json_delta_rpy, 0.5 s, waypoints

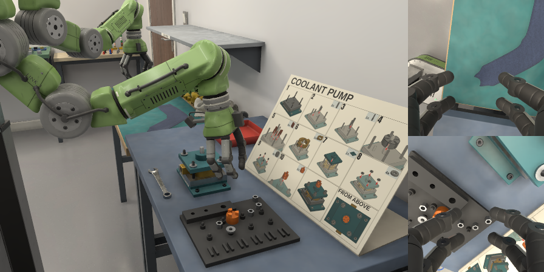R 530 -186 100, 19 -11 -98, 55 84 1, 33, tips 19 -25 147, 18 25 147, -18 23 146, -18 -23 146. L 295 560 170, 0 0 -100, 92 39 0, 55, tips 19 35 146, 18 -36 146, -18 -35 147, -18 35 146. Base. Camera 369 -899 481, 13 92 -38, 99 -14 -1

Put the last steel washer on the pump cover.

{"right": {"position": {"x": -15.6, "y": -127.7, "z": -41.3}, "rotation": {"roll": -0.2, "pitch": 0.5, "yaw": -26.5}, "grip": 0.27, "thumb": {"thumb_x": 0.0, "thumb_y": 0.1, "thumb_z": 0.1}, "index": {"index_x": 0.0, "index_y": 0.3, "index_z": -0.2}, "middle": {"middle_x": 0.0, "middle_y": 0.5, "middle_z": 0.1}, "ring": {"ring_x": 0.0, "ring_y": -0.5, "ring_z": 0.1}}, "left": {"position": {"x": 0.2, "y": 0.3, "z": -0.2}, "thumb": {"thumb_x": 0.0, "thumb_y": -0.2, "thumb_z": 0.0}, "index": {"index_x": 0.0, "index_y": -0.6, "index_z": -0.1}, "middle": {"middle_x": 0.0, "middle_y": 0.2, "middle_z": 0.0}, "ring": {"ring_x": 0.0, "ring_y": 0.5, "ring_z": 0.1}}, "base": {"forward": 0.2, "left": -0.2, "turn_left": 0.0}}
